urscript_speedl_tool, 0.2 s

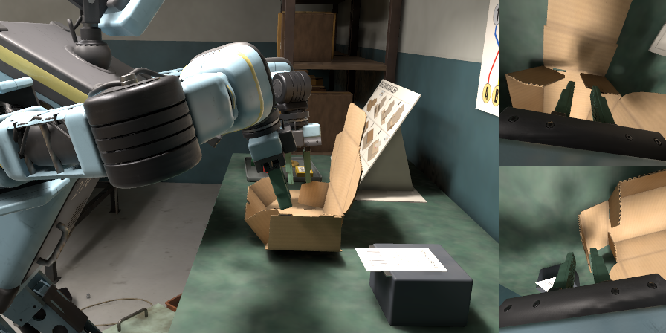R 62 263 781, 32 94 6, 2 -7 100, 26. L 118 316 1076, 12 99 -11, 99 -12 -3, 28. Base. Camera 1253, 0 26 97, 100 -1 0

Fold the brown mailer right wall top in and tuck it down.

speedl(in_tool([0.151, 0.166, 0.031, 0.20, -1.05, -0.06]), a=5) # right
rq_move(195) # right
speedl(in_tool([0.000, 0.000, 0.000, 0.00, 0.00, 0.00]), a=5) # left
rq_move(191) # left
set_base([0.000, 0.000, 0.00])
